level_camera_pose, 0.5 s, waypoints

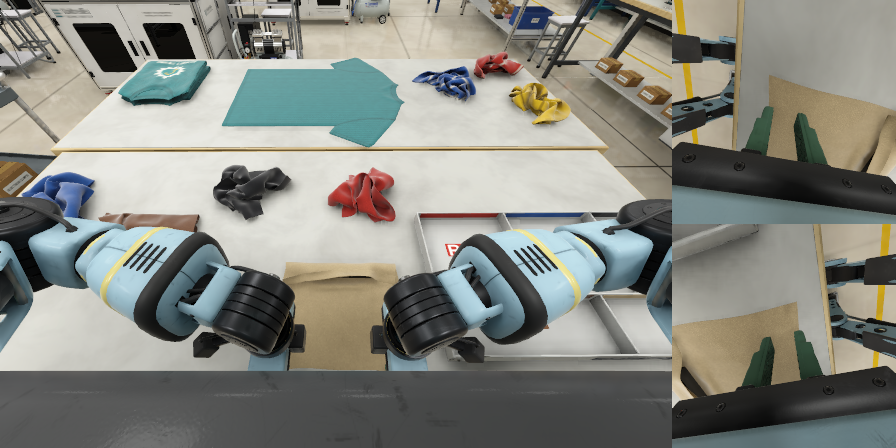R 96 503 102, -1 100 0, -2 0 -100, 26. L -91 502 105, 0 100 1, 1 -1 100, 27. Base. Head 0 52. Camera 1360, 0 79 62, 100 0 0
R524626276499600500498500400026 L477626276500600501501499600027 B500500500 E500500

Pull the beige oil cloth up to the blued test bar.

R524629275499600500498500400026 L477629276500600501501499600026
